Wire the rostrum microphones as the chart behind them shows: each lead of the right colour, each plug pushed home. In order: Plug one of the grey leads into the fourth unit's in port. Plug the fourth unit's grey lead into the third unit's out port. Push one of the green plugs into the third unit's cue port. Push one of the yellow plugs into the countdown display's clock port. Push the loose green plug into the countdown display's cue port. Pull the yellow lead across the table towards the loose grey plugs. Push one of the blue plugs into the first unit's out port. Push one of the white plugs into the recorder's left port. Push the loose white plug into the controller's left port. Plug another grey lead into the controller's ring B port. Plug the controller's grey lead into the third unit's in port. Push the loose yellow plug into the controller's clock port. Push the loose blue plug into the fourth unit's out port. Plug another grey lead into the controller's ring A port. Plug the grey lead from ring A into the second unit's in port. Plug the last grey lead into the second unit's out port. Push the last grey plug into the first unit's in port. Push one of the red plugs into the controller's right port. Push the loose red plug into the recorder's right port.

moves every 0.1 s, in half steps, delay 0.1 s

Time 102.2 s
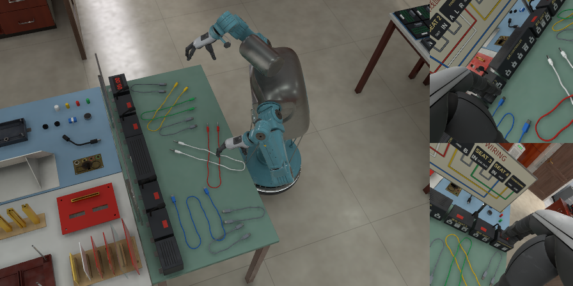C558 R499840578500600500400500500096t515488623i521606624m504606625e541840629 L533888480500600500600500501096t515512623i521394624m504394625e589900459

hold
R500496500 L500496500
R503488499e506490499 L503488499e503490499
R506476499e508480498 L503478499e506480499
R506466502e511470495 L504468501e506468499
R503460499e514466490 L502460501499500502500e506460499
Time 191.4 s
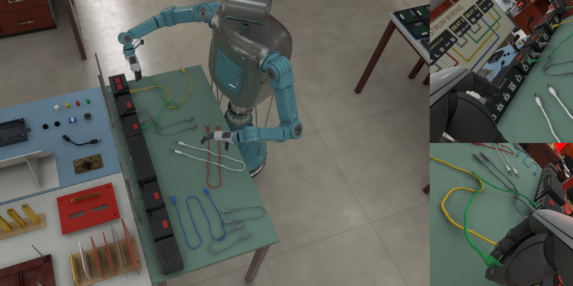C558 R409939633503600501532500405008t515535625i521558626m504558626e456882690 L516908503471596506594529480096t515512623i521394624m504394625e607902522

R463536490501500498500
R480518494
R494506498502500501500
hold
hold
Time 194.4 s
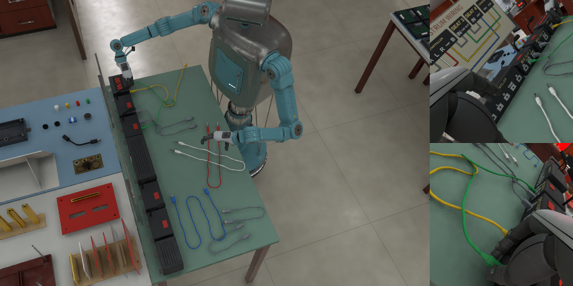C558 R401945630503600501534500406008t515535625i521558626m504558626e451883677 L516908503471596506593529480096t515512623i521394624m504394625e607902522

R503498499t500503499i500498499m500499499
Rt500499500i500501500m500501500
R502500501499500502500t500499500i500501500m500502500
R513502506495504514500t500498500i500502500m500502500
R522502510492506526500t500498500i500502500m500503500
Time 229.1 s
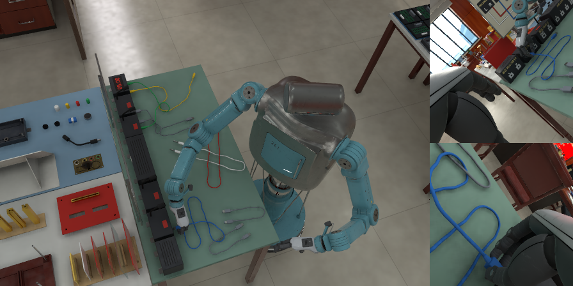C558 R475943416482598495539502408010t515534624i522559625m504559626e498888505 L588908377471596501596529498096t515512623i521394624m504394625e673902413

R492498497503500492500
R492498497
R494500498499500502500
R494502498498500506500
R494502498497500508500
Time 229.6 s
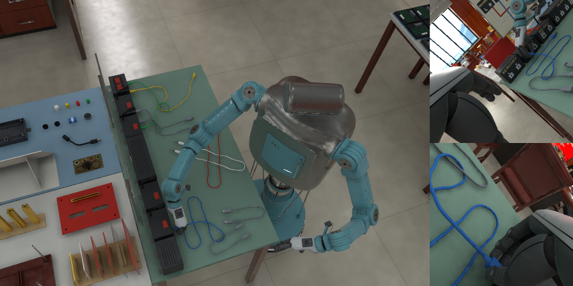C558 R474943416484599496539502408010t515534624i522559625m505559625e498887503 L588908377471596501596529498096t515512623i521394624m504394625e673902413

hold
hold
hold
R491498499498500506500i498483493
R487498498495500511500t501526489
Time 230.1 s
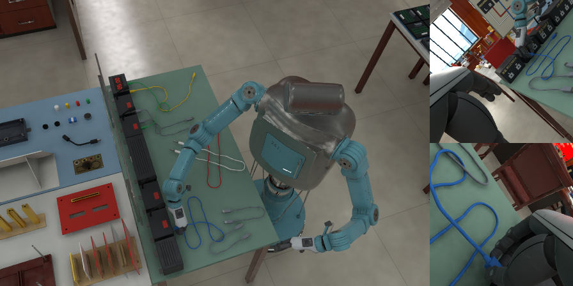C558 R473943415481598494540502408010t516534624i522559625m505559625e498887503 L588908377471596501596529498096t515512623i521394624m504394625e673902413

R481498496496500509500t500526489
R479500498498500506500
R476498496
R473498496498502503500
hold
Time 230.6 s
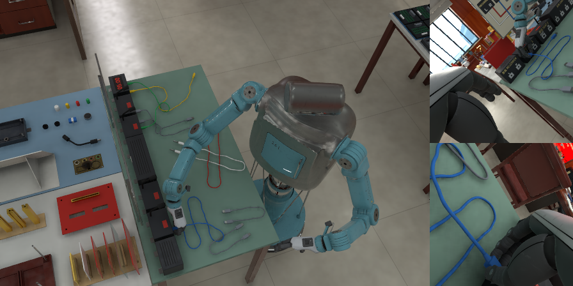C558 R471943414477597492540502408010t517534624i521560625m505559625e498887503 L588908377470596501596530498096t515512623i521394624m504394625e674902413

hold
hold
R492500502499500502500t499513496i499491497m500494498
R499500502500500500500t499500500i500499500m500499500
R501500503t500499500i500501500m500501500
R501496503t500499500i500501500m500502500
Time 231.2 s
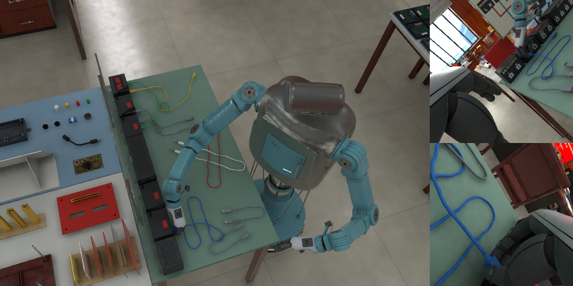C558 R471943415478597492540502408012t517533624i521561626m505560626e498887504 L588908377471596501596529498096t515512623i521394624m504394625e673902413

R505472513500504500500t500499499i500502499m500502499
R511444527499508502500t500498499i500502499m500502499
R507442558499516502500t500494500i500506499m500507499
R496458584496526502500t499494501i500505501
R486478602496532502500m499504500
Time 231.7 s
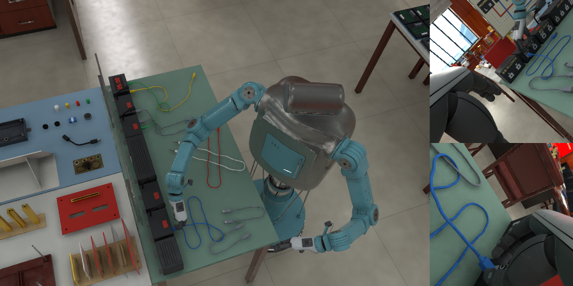C558 R472933423475597493531501405022t517529624i521566625m505565625e494888520 L588908377470596501596530498096t515512623i521394624m504394625e673902413

R482492601498532503500
R488500564499520502500t499499500
R497502522
hold
hold
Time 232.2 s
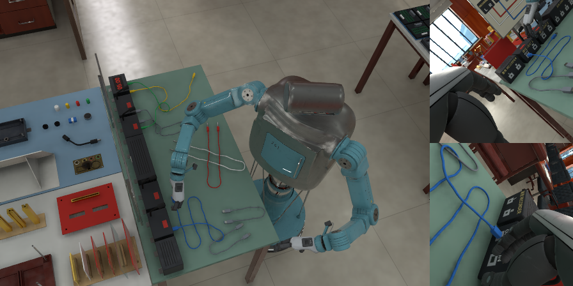C558 R469931440473596496514500401027t516526624i521568626m504568625e494887535 L588908377470596501596530498096t515512623i521394624m504394625e673902413

R500500500
Rt499496501i499506501m500496498
Rt499484502i498518502m501484486
Rt500472501i496530500m501477468
Rt500469498i495529497m501482458
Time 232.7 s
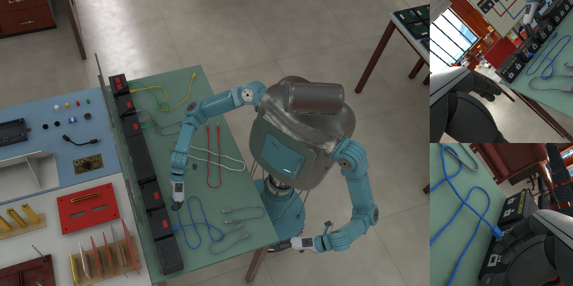C558 R469931440473596496514500401036t515517626i520580628m505557617e494887535 L588908377471596501596529498096t515512623i521394624m504394625e673902413

Rt501476497i496520496m501492466
Rm501499481
Rm501499494
Rm500500497
R499500504500502500500t500505501i500494501
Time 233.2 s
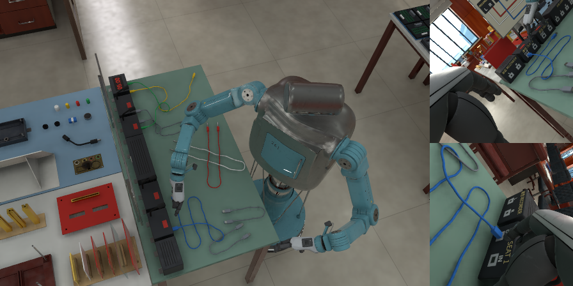C558 R469931440473596496514500401071t516488623i515605624m506543576e494887535 L588908377471596501596529498096t515512623i521394624m504394625e673902413

R492500540499514502500t500511501i500488501
R481500584497528505500t500514500i500484497
R477502608497534505500t500513496i500486492
R478506611498536506500t499511491i500487485
R478516606498534506500t500513484i501488486
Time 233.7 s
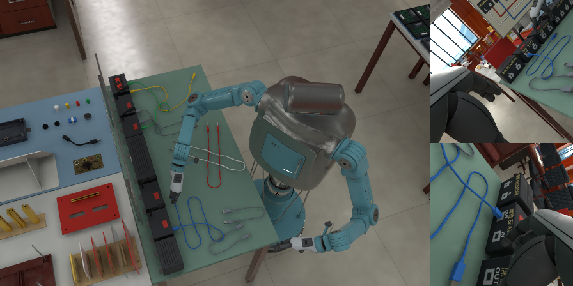C558 R465932458470595500494498400045t516505622i515585619m506544574e497883554 L588908377470596501596530498096t515512623i521394624m504394625e673902413

R481524603499534504500t500510486i501490491
R481528591499530504500t501511491i501490497
R484528574499524504500t501511496i501494499
R492520543501514503500t501509499i501495500
R497508515t500502500i500497500e501494506
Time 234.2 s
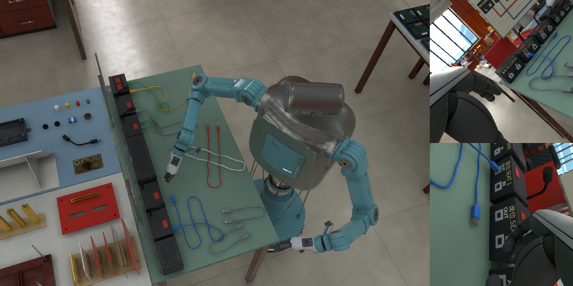C558 R460938482467594507468496405020t517522607i517570608m506544574e502877570 L588908377470596501596530498096t515512623i521394624m504394625e673902413

Rt500499500
Rt500499500i500499500
Rt500499499i500499499 B499499500
Rt500503498i501495498m500500499 B493496499
Rt500502500i500499500m501500500 B481490498
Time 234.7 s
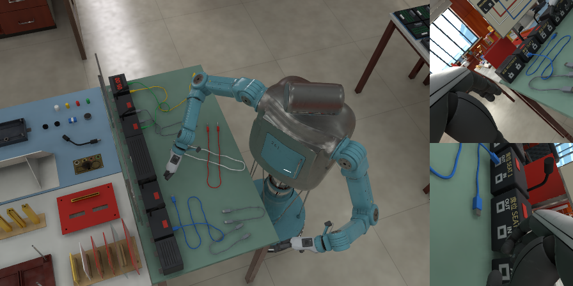C558 R460938483467594508467496406018t517523606i517568608m506544574e502876571 L588908377471596501596529498096t515512623i521394624m504394625e674902414

Rt500504499i500497499m500500499 B467484497
Rt500501501i499502501m500500501 B456479496
B452477495
Ri500502501 B455477495
Ri500501500 B462481496
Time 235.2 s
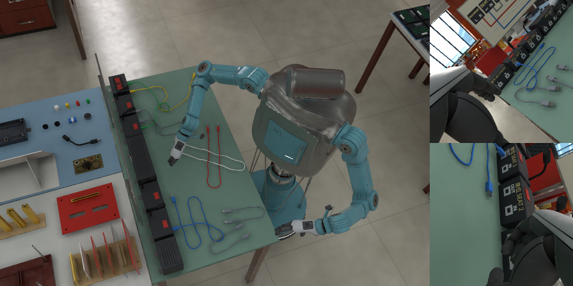C558 R466938508467594508466496406014t517526606i517567608m506544574e509876597 L592907401471596501596529497096t515512623i521394624m504394625e679902438

B474487498
B488494499
hold
R498502496
hold
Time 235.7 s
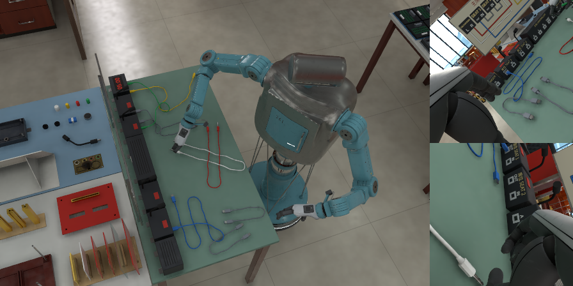C558 R469939519467594508465496406015t517526607i517568608m506544574e512876605 L594908411471596501595529496096t515512623i521394624m504394625e680902445

hold
hold
hold
R503526502500498500500t501502500i500498500
R505550506t501502499
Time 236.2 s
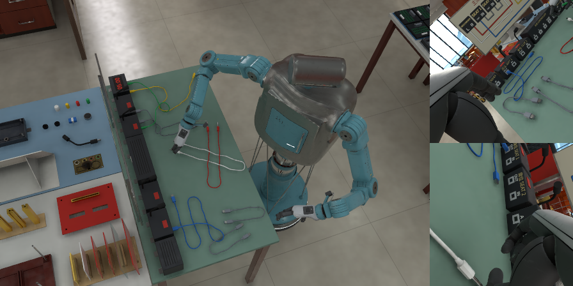C558 R469939519467594508465496406015t517526607i517568608m506544574e512877605 L594908411471596501595529496096t515512623i521394624m504394625e680902445

R504560508500498500500t501505498i501496498m500500498
R502556504t500501500i500499500m500500499
R503546502502498501500t500503499i500496499m500500498
R502530501t500498501i500500501m500500501
R500516500t500499501
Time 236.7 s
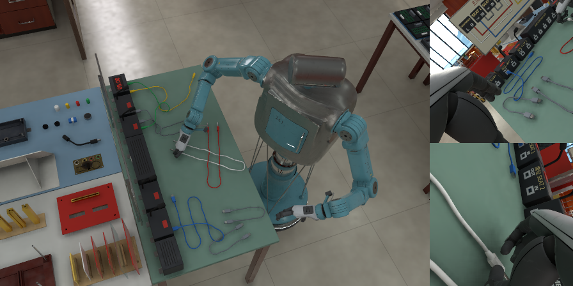C558 R470953520467594508467497406009t518530606i518564607m506543573e516884603 L594908411471596501595529496096t515512623i521394624m504394625e680902445

hold
hold
Rt500502500i500498500
Rt500505500i500495500
hold
Ri500495500
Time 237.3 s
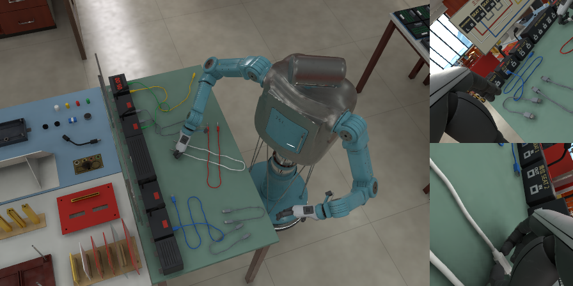C558 R470954520466594508467497406005t517532606i518561607m506543574e516885603 L594908411471596501595529496096t515512623i521394624m504394625e680902445

Ri500496500
Rt500502500i500496500
Rt500499499i500499499
Rt501502498i501496498m500500498
Rt501506496i501494496m500500497
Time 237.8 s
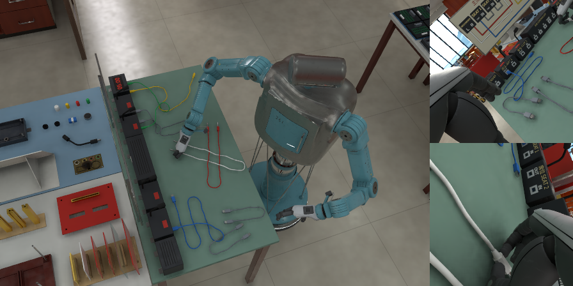C558 R470954520466594508467496406003t517533606i518558607m506543574e516885603 L594908411471596501595529496096t515512623i521394624m504394625e680902445

Rm500500497
Rt501507497i501493497m500500497
Rt500506498m500500497
Ri501492497m500500497
Rm500500497
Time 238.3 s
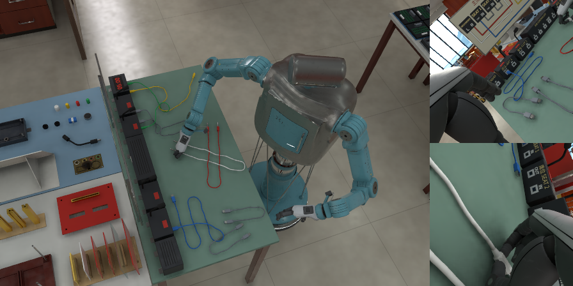C558 R470954520466594508467497406001t518535605i518558607m506544569e516885603 L594908411471596501595529496096t515512623i521394624m504394625e680902445

R500496500t501508497i502491496m500500497
R500474500500498500500t501512494i502487493m500500497
R501446496498496499500t501511495i502489494m500500497
R504422476498492496500t501508497i499492496m500500497
R508416450499486494500t502505498i496494497m500501498
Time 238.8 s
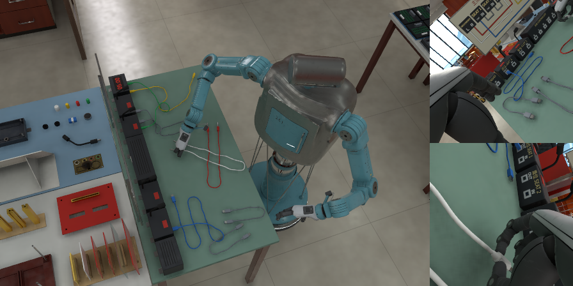C558 R470944518467594507470496405000t517535605i520557608m506544564e513878604 L594908411471596501595529496096t515512623i521394624m504394625e680902445

R514438420498480492500
R519468397498476492500m500501499
R523486385498474492500
R523492385497472491500
R522492394497476491500t501508497i501492496
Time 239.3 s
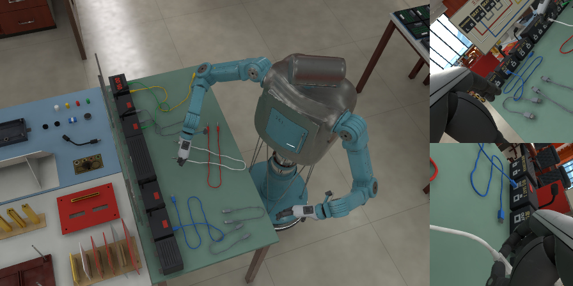C558 R476935491474597499491497400002t518535606i518557608m506545562e506885586 L594908411471596501596529496096t515512623i521394624m504394625e680902445

R518494410498480492500t501509496i502491494
R512496447501488496500t501511495i502489493
R502498482t502512494i503488492
R500500500t502511495i502489493
Rt502506498i502493496
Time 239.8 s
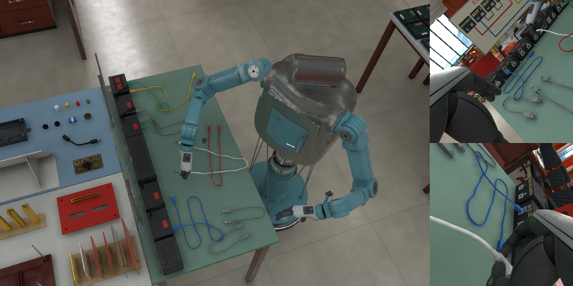C558 R478934479478597497500497400001t517535606i518557608m506545562e504887574 L594908411471596501595529496096t515512623i521394624m504394625e680902445

hold
Rt501506498
Ri501493496
R500500500
hold
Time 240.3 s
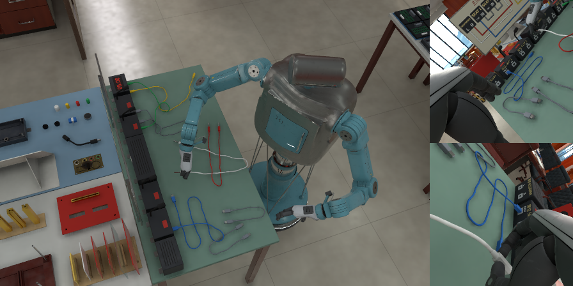C558 R478934479478597497500497400002t518534606i519557608m506545562e504887574 L594908411471596501595529496096t515512623i521394624m504394625e680902445

hold
B503502504
B511508516
B522516533
R500502493 B532524548
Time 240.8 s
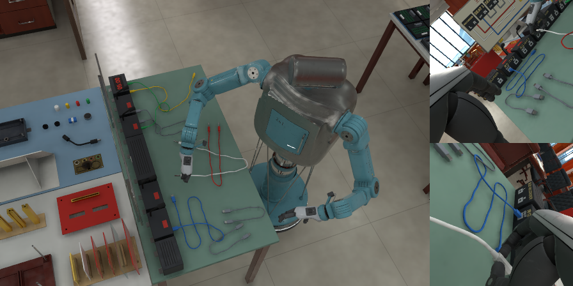C558 R480934467478597495505496400002t518534606i519557608m506545562e502887562 L599907405471596499596529501096t515512623i521394624m504394625e684902442

B539530558
R501500498500500500500 B542533564
B541533564
B538530559
B532525550
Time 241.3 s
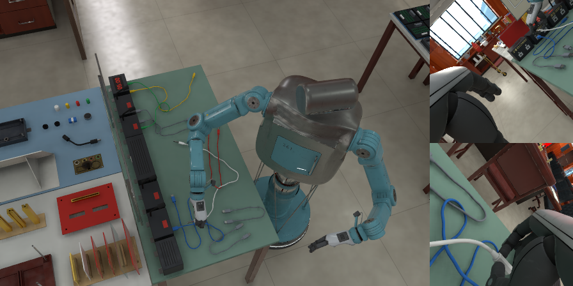C558 R500934407480597490529497404002t518534606i519557608m506545562e498887506 L630908375471596493593530524096t515512623i521394624m504394625e703902432

B523518536
B512509519
hold
hold
hold
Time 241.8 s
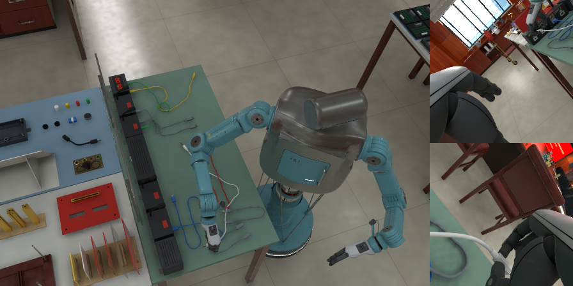C558 R508934392480597489535496406002t518534606i519557608m506545562e499887490 L640907369472596491591530530096t515512623i521394624m504394625e709902431

hold
hold
hold
hold
R479520485501504498500
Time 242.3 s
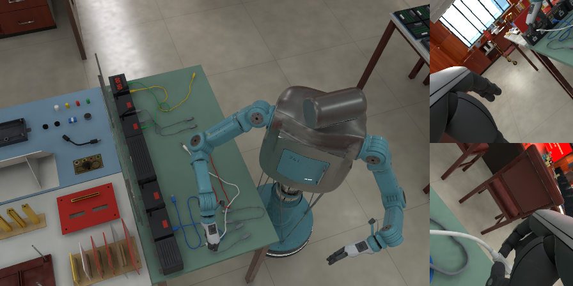C558 R508934392480597489535496406002t518534606i519557608m506545562e499887490 L640908368472596491591529530096t515512623i521394624m504394625e709902431

R455540470501508498500
R438552463501508498500
R432554465501506498500t502509496i502491494
R443542473t502510495i502490493
R461528483t502512495i502488493
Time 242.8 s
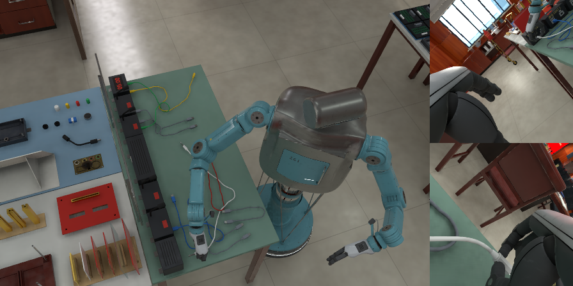C558 R493946384482598491530497405002t518534606i520557608m506545562e502889480 L640908368472596491591529530096t515512623i521394624m504394625e709902430

R478514493499502502500t502513494i502487492
Rt502514493i502486491
Rt502512494i503488492
Rt501508497i502491495
Rt501505498i501493496
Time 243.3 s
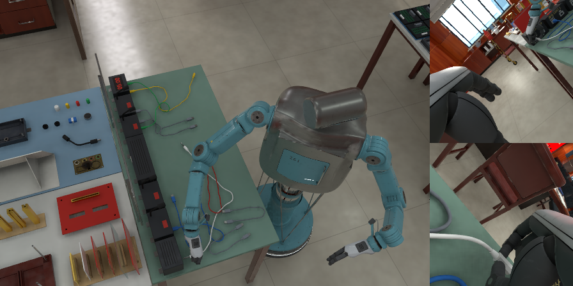C558 R490948383481598491529497404001t518535606i518557608m506545562e503889478 L640908368472596491591529530096t515512623i521394624m504394625e709902431

hold
hold
R501500503
hold
hold
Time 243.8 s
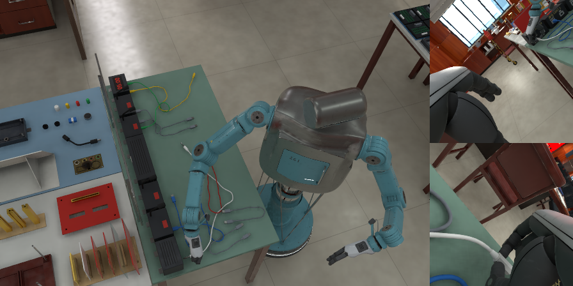C558 R490948383481598491529497404002t518534606i518557608m506545562e503889479 L640908368472596491591529530096t515512623i521394624m504394625e709902431

hold
hold
R498500496501500496500
R496502495503500492500
R493500495502500494500
R492498497
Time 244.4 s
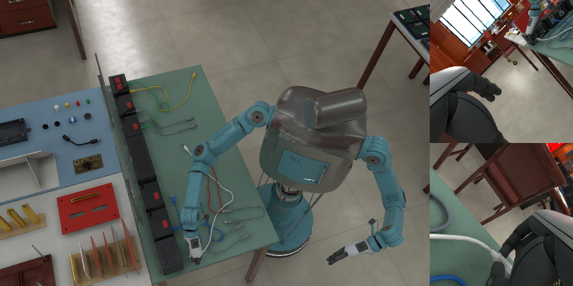C558 R490948382484598492529497404002t518534606i518557608m506545562e503888477 L640908368472596491591529530096t515512623i521394624m504394625e709902431

R494500498
R494500498
R491500496
R486500495
R483500493
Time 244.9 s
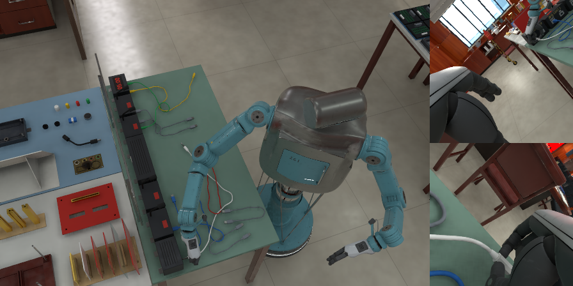C558 R488948382485598492530497405002t518534606i518557608m506545562e503888475 L640908368472596491591529530096t515512623i521394624m504394625e709902431

R480500494t501507497
R486500495t501509497i502491495
Rt501510496i502490494
Rt501512495i503489493
Rt501513494i503487492
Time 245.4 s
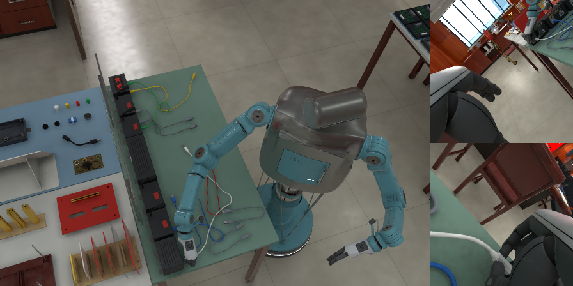C558 R485948381485599492530497405002t518534606i519557608m506545562e504887473 L640908368472596491591529530096t515512623i521394624m504394625e709902431

Rt501514493i501486491
R498500499499500502500t500515492
R485500497495500514500
R476498496494500523500t502514493
R473498496494500523500
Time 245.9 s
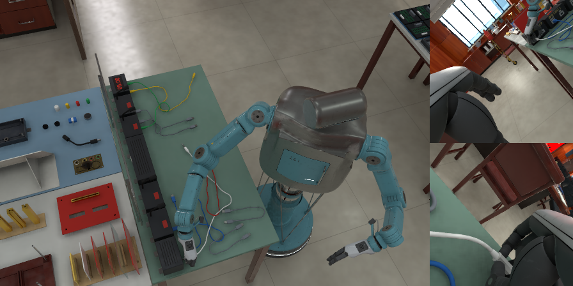C558 R484948380479597490530497405001t518535606i519556608m506545562e504888474 L640908368472596491591529530096t515512623i521394624m504394625e709902431

R471498497494502515500
R471498497495502511500
R472496498497502508500
hold
R480496501499502504500
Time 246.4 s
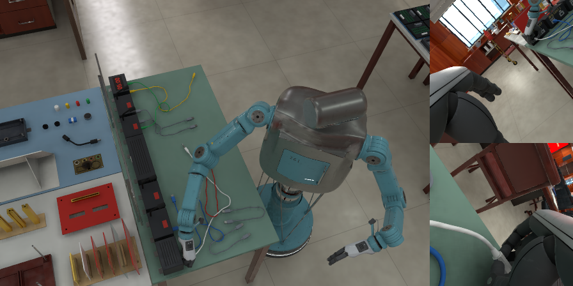C558 R481948379469594487530497405001t519535606i519557608m506545562e504888475 L640908368472596491591530530096t515512623i521394624m504394625e709902431

hold
hold
Rt500513494i503487491
R490498500500500500500t500506497i501493496
R499498502t500499500i500499500
R502500501i500501500
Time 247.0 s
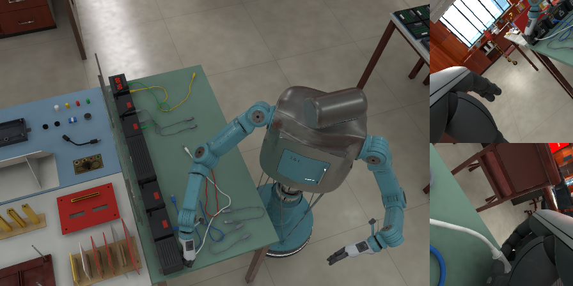C558 R481948379469594487531497405002t519535605i518557608m506545562e504888475 L640908368472596491591530530096t515512623i521394624m504394625e709902430

R502494504t500498501i500501500
R514466512500506500500t500497501i500502500
R530436527500512500500t500497500i500502499
R550436558501528498500i500504499m500499502
R565450583501544498500t499500500m500499506
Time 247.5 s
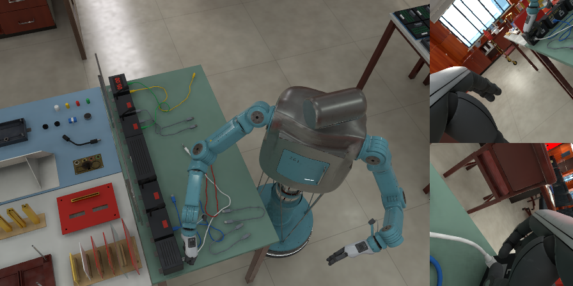C558 R485939384467594489524497403007t519531606i518560608m506545562e500888485 L640908368472596491591529530096t515512623i521394624m504394625e709902430

R570468596500554500500t498496500i499507500m500500507
R569482601500558500500m500500506
R567498604500560500500t499496500m500500506
R567512601502560501500
R561526592502554501500m500500503
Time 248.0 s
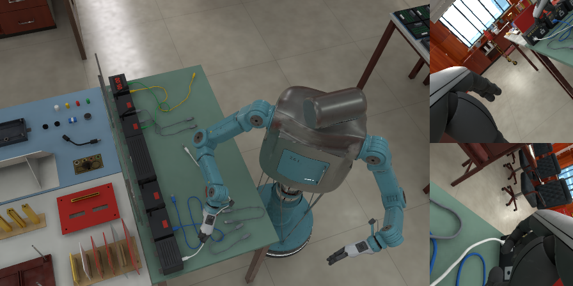C558 R503933410466594505475496403014t518527606i517568608m506544572e506896503 L640908368472596491591530530096t515512623i521394624m504394625e709902431

R550532575502544501500
R530524545503526499500m500500501
hold
hold
R500502500
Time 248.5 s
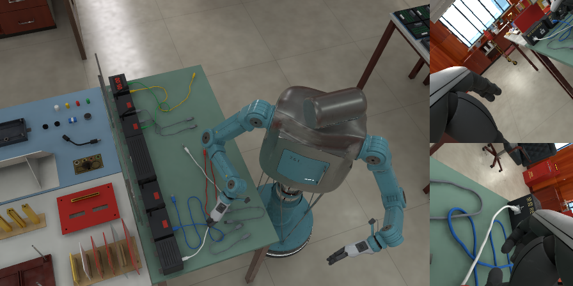C558 R511938423469594514450496413015t518526606i517568608m506544574e513902507 L640908368472596491591529530096t515512623i521394624m504394625e709902431

hold
hold
B497497497
B491491490
B483482479
B475472469
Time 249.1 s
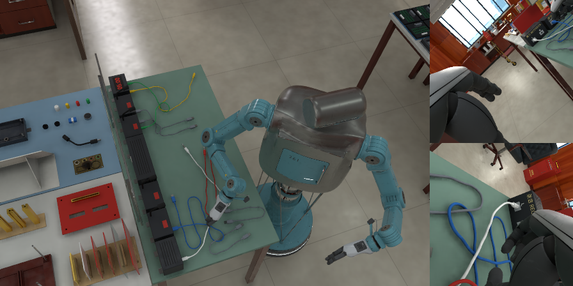C558 R509938429469594515449497414015t518526606i517568608m506544574e512902515 L636908371472596492591530528096t515512623i521394624m504394625e705902433

B467465461
B461460455
B458457451
B458456450
B459458451
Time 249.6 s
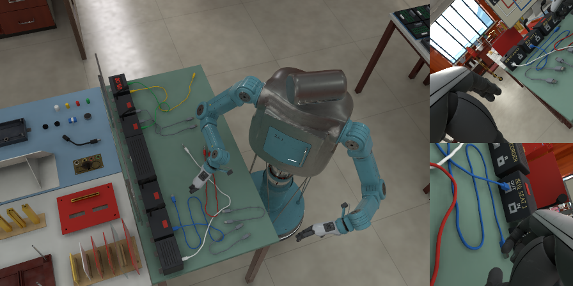C558 R489938476472594520435497424015t518526606i517568608m506544574e506902562 L605908397471596496595529512096t515512623i521394624m504394625e682902447

B462461455
B467466461
B474473469
B483482479
B492491489
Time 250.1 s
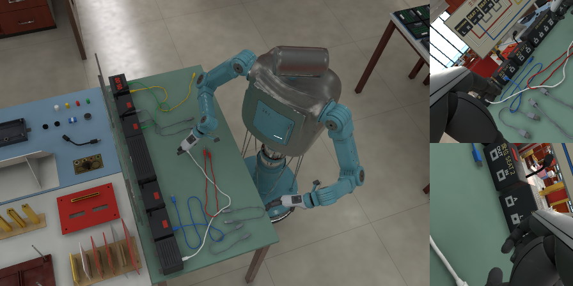C558 R478938520475594523424496435015t518526606i517568608m506544574e508902599 L581907426471596500596529498096t515512623i521394624m504394625e666902461

hold
hold
hold
hold
hold
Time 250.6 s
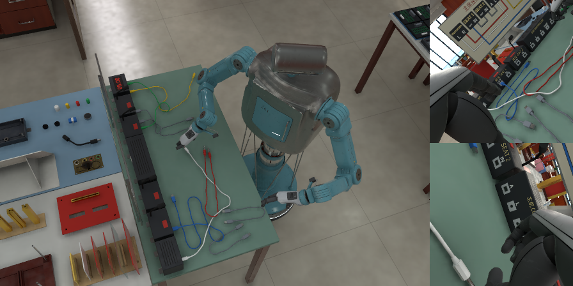C558 R478938523476594524424497435015t518526606i517568608m506544574e508902600 L579908427471596501596529497096t515512623i521394624m504394625e666902461

hold
R501504498500502500500t500501500
R507524500500508500500i500499500
R514548500500514500500t500504499i501496499m500500499
R516558501500514500500t500501500i500499500m500500501
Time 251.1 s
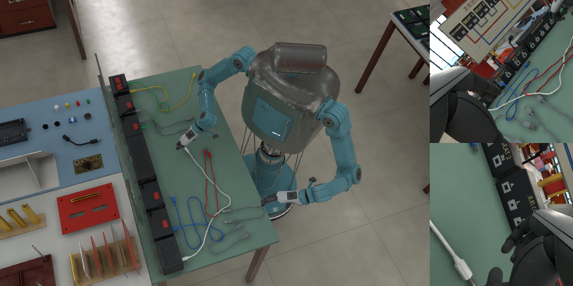C558 R479942523477594525421497439014t518527606i517567608m506544574e511904599 L579908427471596501596529497096t515512623i521394624m504394625e666902461

R513556502500512500500t500504499i500497499m500500499
R509546501t500500501i500500501m500500501
R503534499t500501500i500498500m500500499
R500518500t500499501i500500501m500500501
Rt500499500
